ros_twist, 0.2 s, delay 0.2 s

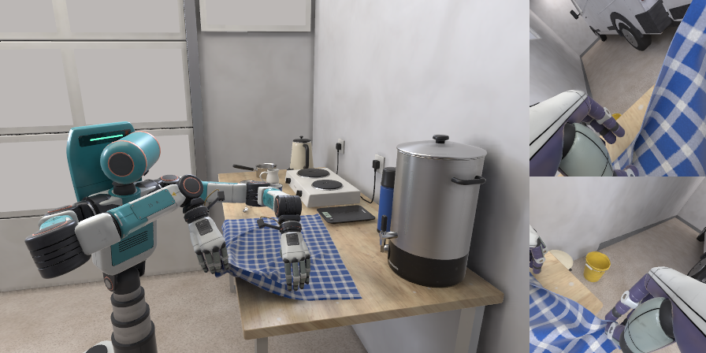R 535 -30 1009, 10 18 -98, 87 -49 0, 0, tips 16 44 121, 23 54 121, 2 48 123, -12 47 119, -28 50 106. L 661 110 929, 10 -10 -99, -63 77 -14, 37, tips 15 -20 122, 21 -72 123, 4 -73 123, -13 -73 120, -28 -75 108. Camera 1087 -608 1478, -56 78 -28, 82 57 -2

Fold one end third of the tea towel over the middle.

right_twist: {linear: {x: 0.000, y: 0.000, z: 0.000}, angular: {x: 0.00, y: 0.00, z: 0.00}}
right_gripper: {position: 0.001}
right_thumb: {thumb_x: 0.000, thumb_y: 0.000, thumb_z: 0.000}
right_index: {index_x: 0.000, index_y: 0.000, index_z: 0.000}
right_middle: {middle_x: 0.000, middle_y: 0.000, middle_z: 0.000}
right_ring: {ring_x: 0.000, ring_y: 0.000, ring_z: 0.000}
right_little: {little_x: 0.000, little_y: 0.000, little_z: 0.000}
left_twist: {linear: {x: 0.034, y: -0.034, z: -0.024}, angular: {x: 0.00, y: 0.00, z: 0.00}}
left_gripper: {position: 0.034}
left_thumb: {thumb_x: 0.000, thumb_y: 0.000, thumb_z: 0.000}
left_index: {index_x: -0.004, index_y: -0.002, index_z: -0.002}
left_middle: {middle_x: 0.000, middle_y: 0.003, middle_z: 0.001}
left_ring: {ring_x: 0.000, ring_y: 0.000, ring_z: 0.000}
left_little: {little_x: 0.000, little_y: 0.000, little_z: 0.000}
